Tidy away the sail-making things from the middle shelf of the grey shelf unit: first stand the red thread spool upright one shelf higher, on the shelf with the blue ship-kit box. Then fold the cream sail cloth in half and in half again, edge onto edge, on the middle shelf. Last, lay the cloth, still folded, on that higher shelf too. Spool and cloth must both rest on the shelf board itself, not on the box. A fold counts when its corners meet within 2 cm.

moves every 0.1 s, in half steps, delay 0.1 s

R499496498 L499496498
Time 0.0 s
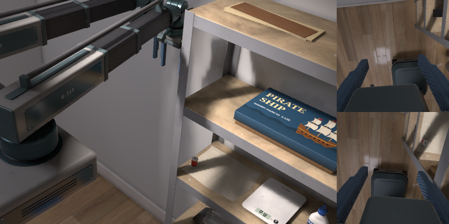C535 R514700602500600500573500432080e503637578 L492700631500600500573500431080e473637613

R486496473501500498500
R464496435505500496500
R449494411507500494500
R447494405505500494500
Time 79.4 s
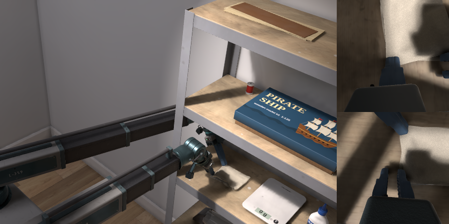C535 R562798566538583541573500432014e520746523 L580798576541583462432500427000e531746588

hold
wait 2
R497480497510500491500 L495480504491500490500
R496460493520500482500 L484464511484498480500
R499456484522500481500 L454460528484498480500
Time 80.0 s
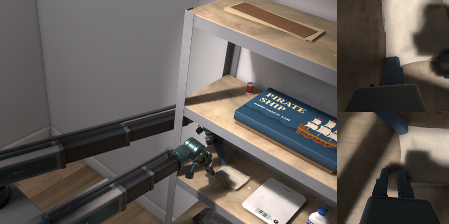C535 R562797566540581543573500432014e518746521 L580797577543581460432500426000e530746590

R508462477516500485500 L429466544487498485500
R514468475513500486500 L419470551488496487500
R515470473513500488509 L415472550490494488518
R518476468510500491500 L412474547493492490500
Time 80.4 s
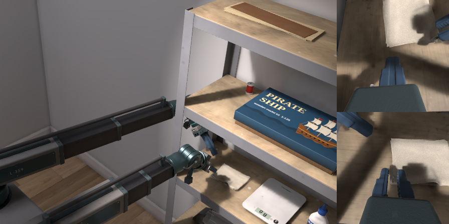C535 R564790562549569552573500432014e514746512 L567791585553571453434500425000e512746601

R523482466507500494519 L410478543493490492537
R527486463505500496500 L410480541494488493500
R527490463503500497527 L409482539496488493540
R527492463 L407484540496486495540
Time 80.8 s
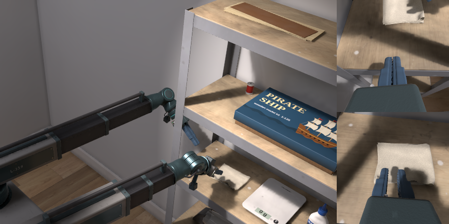C535 R569786555552564556573500432021e516746503 L548787595561565454440500420008e490746608

R527494465501500498515 L410488541497484497540
R528496467 L410490541497484497540
R524496470500500500500 L417490537499484496529
R513498481 L448492522
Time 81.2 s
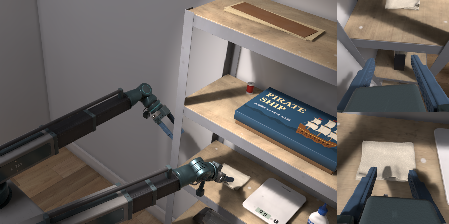C535 R575785547553563557573500432050e520746497 L529785605568561460449500414065e468746612

L481496508
R499498498
hold
hold
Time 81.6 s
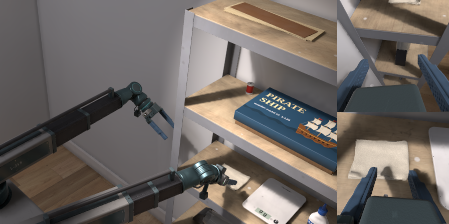C535 R577786545553563557573500432050e522746495 L522784608570561462453500412080e461746613

hold
R531506522497500503500
R560516543492498509500
R569526549489498512500
R556526540485498513500
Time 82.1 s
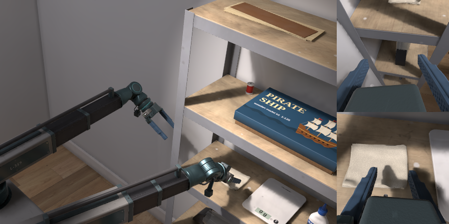C535 R583788549551566555574500432050e530746501 L522784608570561462453500412080e461746613

R533526526485500513500
R514526511483500513500 L498496499
R503526503484500515500
R501524502484500515500
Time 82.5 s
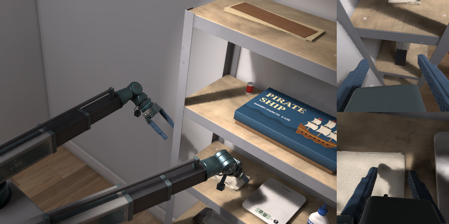C535 R592794555543577547574500433050e543746511 L522784608570561462453500412080e461746612

R500514500
R500502500497500503500
hold
hold
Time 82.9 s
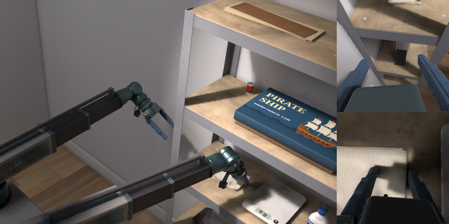C535 R592798556538583542574500433050e547746515 L522784608570561462453500412080e461746612

hold
R499498498498500501497
hold
hold
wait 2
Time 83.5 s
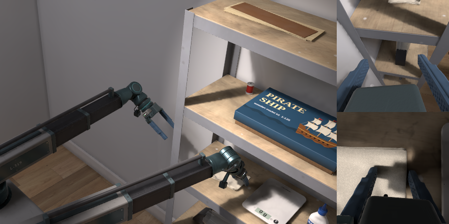C535 R592798556537583542574501433048e548746515 L522784608570561462453500412080e461746613

R499498498498500499497
hold
R499498498498500499497
hold
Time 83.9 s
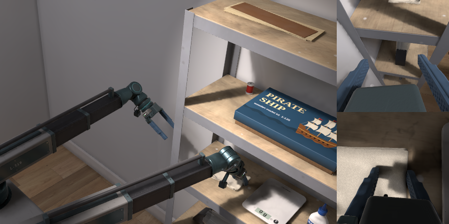C535 R592798556537583542574501432042e548746515 L522784608570561462453500412080e461746613

R501498498498498499497
hold
R501498498498500499497
hold
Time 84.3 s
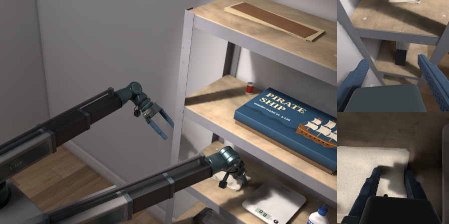C535 R592798556537583542574501433036e548746515 L522784608570561462453500412080e461746613

R501498498499500498497
hold
R501498498498500499497
hold
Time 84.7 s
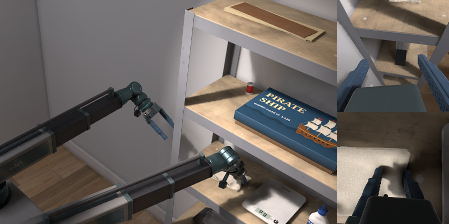C535 R592798556537583542574501433030e548746515 L522784608570561462453500412080e461746613

R501498498498500501497
hold
R501498498499500498497
hold
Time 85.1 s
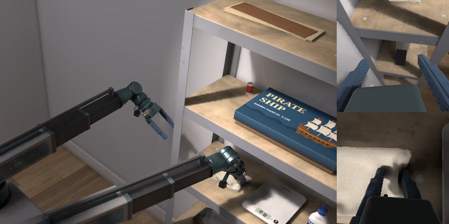C535 R592798556537583542574501433025e548746515 L522784608570561462453500412080e461746613

R502498499498500499497
hold
R501498498500500500497
hold
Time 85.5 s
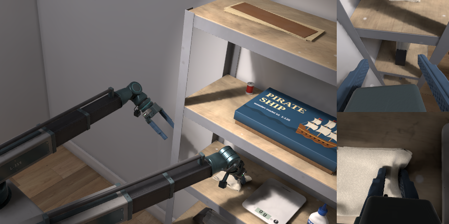C535 R592798556537583542574500433019e548746515 L522784608570561462453500412080e461746613

R501498498498500499497
R499498498498500499500
R499498498500500500497
hold
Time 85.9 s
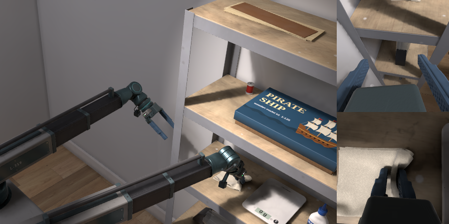C535 R592798556537583542574501433014e547746515 L522784608570561462453500412080e461746613

R501498498498500499497
hold
R501498498498500501497
R501498498500500500500
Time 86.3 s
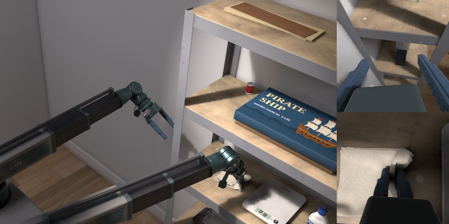C535 R592798556538583541574500433007e547746515 L522784608570561462453500412080e461746613

R502498499500500500497
hold
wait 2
R498490501508500500500
R498484501517500501507
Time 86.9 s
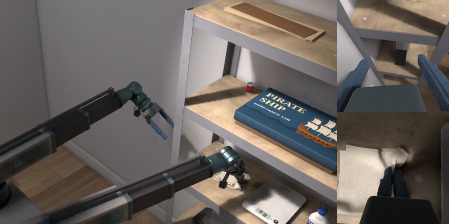C535 R592798556537583542574501433003e548746515 L522784608570561462453500412080e461746613

R496482501524500512500
R494482502527500521500
R495480504526500526500
R493478506526500526500
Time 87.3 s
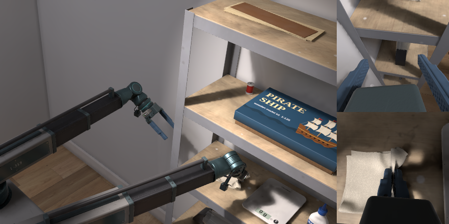C535 R591795556531579554573517434003e550746509 L522784608570561462453500412080e461746613

R492474507527498528500
R488470508527498528500
R486466510525498528500
R483464513525498528500
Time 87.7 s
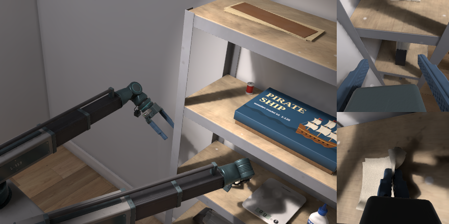C535 R590791558515571568567544440003e558746503 L522784608570561462453500412080e461746613

R480460516525498528500
R475454520525498528500
R471450523525496528500
R467448524525496528500
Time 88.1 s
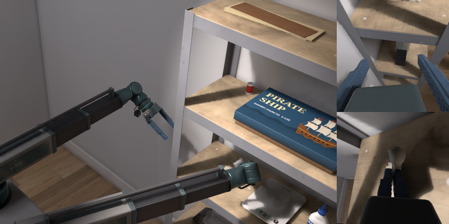C535 R586783561501559581556567451003e563746499 L522784608570561462453500412080e461746612

R455448517523496529500
R439450505522496525500
R423464479515496516500
R414482455
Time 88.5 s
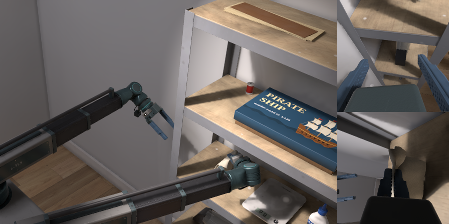C535 R577773565488543589542584465003e561746498 L522784608570561462453500412080e461746612

R410490443503498503500
R408492442
R413496438
R418496433
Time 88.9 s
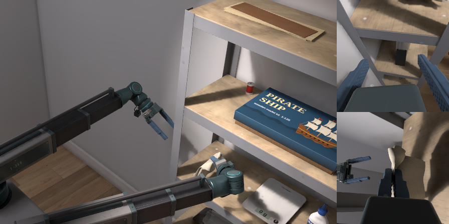C535 R558771554485540590539586468003e544746487 L522784608570561462453500412080e461746613

R422496427
R424496424
R426498424
R431498429
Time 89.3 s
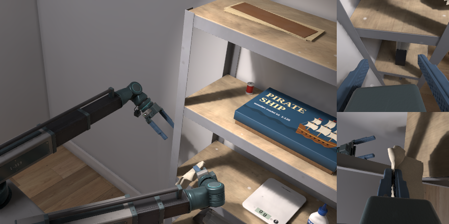C535 R540771539485540591539586468003e526746473 L522784608570561462453500412080e461746613

R457498454
hold
R500498500
hold
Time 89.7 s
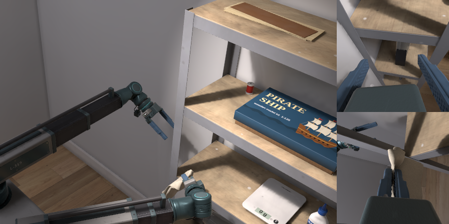C535 R531771529485540590539586468003e516746464 L522784608570561462453500412080e461746613

hold
hold
hold
hold
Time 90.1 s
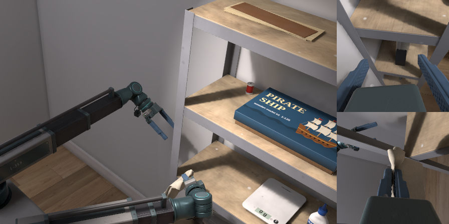C535 R531771529485540590539586468003e516746465 L522784608570561462453500412080e461746613

hold
hold
hold
hold
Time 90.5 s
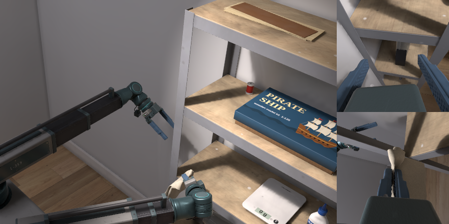C535 R531771529485540590539586468003e516746465 L522784608570561462453500412080e461746613

hold
hold
hold
hold
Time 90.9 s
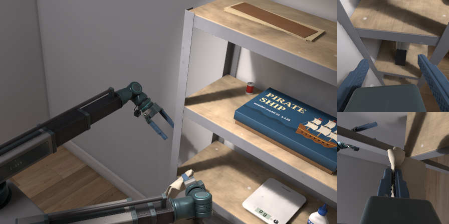C535 R531771529485540590539586468003e516746465 L522784608570561462453500412080e461746613

hold
hold
R498492499 L498492499
R498484499e502490499 L498486499e500490500
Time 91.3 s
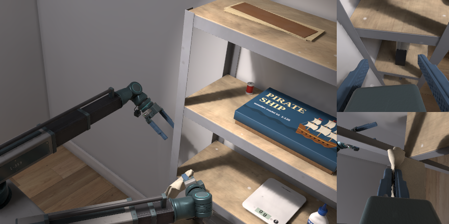C535 R531771529485540590539586468003e516746465 L522784608570561462453500412080e461746613

R499478498e502482499 L498478499e500482500
R499470498e502474501 L500470500e500474500
R498462499e502466501 L500462500e500466500
R498456499e502460501 L498456499e500460500
